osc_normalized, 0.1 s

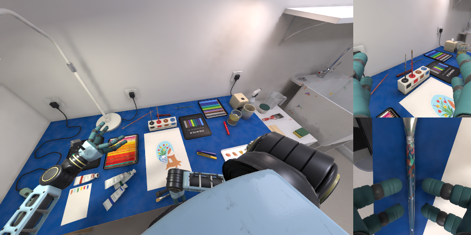R 215 -106 3, 0 0 -100, 98 -20 0, 20, tips 19 -18 109, 19 18 109, -19 19 109, -19 -18 109. L 521 25 275, 38 -93 0, -93 -38 0, 112, tips 19 66 131, 19 -66 131, -19 -66 131, -19 66 131. Base. Head -34 49. Camera 117 -44 720, 54 -37 -75, -56 -83 0

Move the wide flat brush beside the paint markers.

[-0.003, 0.001, -0.005, 0.000, 0.000, 0.000, 0.64, 0.000, 0.000, 0.000, 0.000, 0.000, 0.000, 0.000, 0.000, 0.000, 0.000, 0.000, 0.000, 0.000, 0.000, 0.000, 0.000, 0.000, 0.000, -1.00, 0.000, 0.000, 0.000, 0.000, 0.000, 0.000, 0.000, 0.000, 0.000, 0.000, 0.000, 0.000, 0.000, 0.000, 0.000, 0.000, 0.000]
